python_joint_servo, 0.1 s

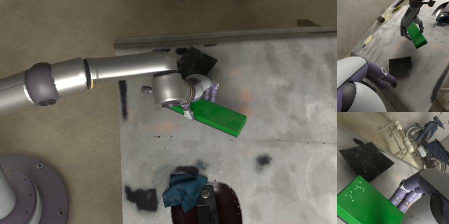R joints -2 65 38 9 47 -62, 748 -187 840, 15 -7 -99, 62 78 4, 56, tips 18 15 137, 26 87 138, 5 87 138, -15 86 134. L joints -20 9 117 -25 26 5, 472 165 1019, 0 0 -100, -88 47 0, 106, tips 17 12 136, 28 -115 137, 5 -116 138, -18 -116 134. Camera 526 -1063 2122, 9 56 -82, 98 -18 -2
right.servo_j([-0.043, 1.128, 0.671, 0.152, 0.819, -1.078])
right.gripper.move(0.056)
right.move_thumb(0.018, 0.015, 0.137)
right.move_index(0.026, 0.087, 0.138)
right.move_middle(0.005, 0.087, 0.138)
right.move_ring(-0.015, 0.086, 0.134)
left.servo_j([-0.342, 0.153, 2.039, -0.430, 0.456, 0.088])
left.gripper.move(0.106)
left.move_thumb(0.017, 0.012, 0.136)
left.move_index(0.028, -0.115, 0.137)
left.move_middle(0.005, -0.116, 0.138)
left.move_ring(-0.018, -0.116, 0.134)

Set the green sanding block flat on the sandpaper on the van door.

right.servo_j([-0.125, 1.102, 0.724, 0.077, 0.778, -0.969])
right.gripper.move(0.041)
right.move_thumb(0.020, 0.052, 0.128)
right.move_index(0.024, 0.065, 0.134)
right.move_middle(0.005, 0.073, 0.135)
right.move_ring(-0.014, 0.081, 0.133)
